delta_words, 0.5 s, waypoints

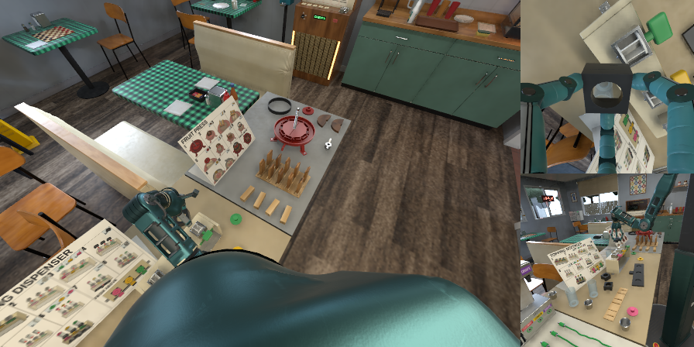R -301 704 293, 0 100 0, -11 0 -99, 54, tips 0 -38 152, 32 19 152, -27 15 151. Base. Head -25 55. Camera 924, 0 82 57, 100 0 0

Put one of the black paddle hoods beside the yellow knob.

R left 3 down 6 near 80 ccw 26 close 15t500512497i488487495m505495498 B500500500
